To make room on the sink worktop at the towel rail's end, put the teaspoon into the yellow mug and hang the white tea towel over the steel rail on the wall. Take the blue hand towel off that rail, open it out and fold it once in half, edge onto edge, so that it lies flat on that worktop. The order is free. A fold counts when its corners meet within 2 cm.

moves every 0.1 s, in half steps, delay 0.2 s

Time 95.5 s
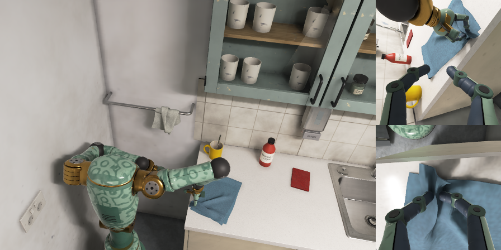C539 R526823484500600501517499599015t500485596i500511596e543725456 L497789498590544490456584468017t500514596i500486597e399772522

Rt500501500
R498492498t500501500i500499500
R498482498
R496466498e485460515
R496454498
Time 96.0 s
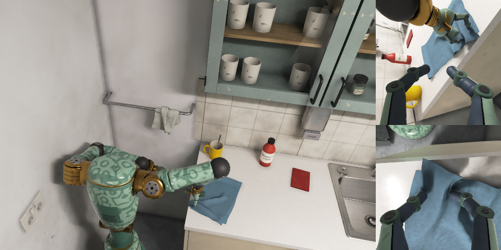C539 R526821484500600501517499599023t500483596i500516597e542723457 L497789498590544490456584468017t500514596i500486597e399772522

R498446498
R498442498
R496442498
R496448498e476458482
R498464496e490480473
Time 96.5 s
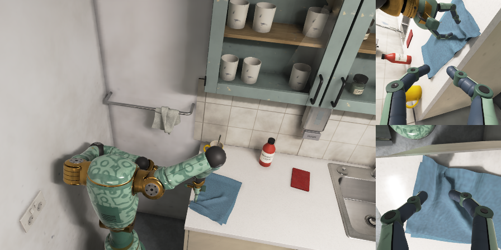C539 R526808484500600501517499599022t500483596i500516597e534706458 L497789498590544490456584468017t500514596i500486597e399772522

R498478496e498494478
hold
R496496500
hold
hold
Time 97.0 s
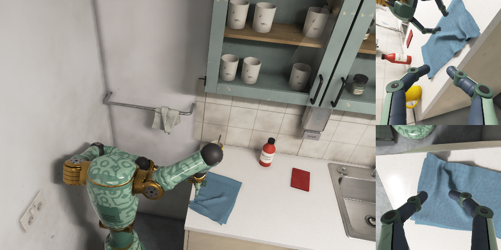C539 R526801484500600501517499599022t500483596i500516597e532703453 L497789498589544490456584468017t500514596i500486597e399772522

R507502493500502500500
R520508484500504500500
R537516473500508500500
R551522465500512500500
R562524459500514500500
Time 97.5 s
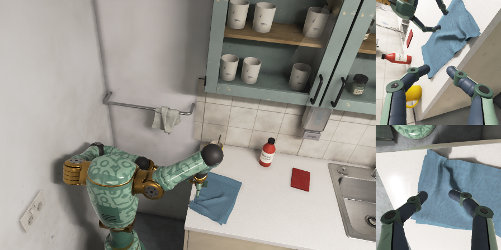C539 R531803481500600500520500598022t500483596i500516597e534704451 L497789498590544490456584468017t500514596i500486597e399772522

R566526456500516500500
R566528454500516500500
R564528456500514498500
R556532463500512498500
R541536472500510500500
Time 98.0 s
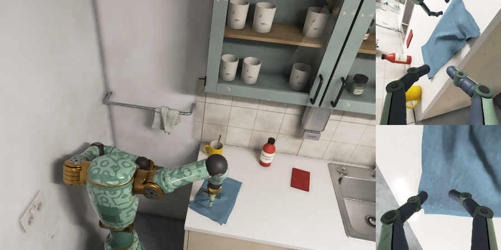C539 R550811469500600500534500594022t500483596i500516597e538712442 L497789498589544490456584468017t500514596i500486597e399772522

R522536484
R505536492
R498530498
R496522500
R498514498
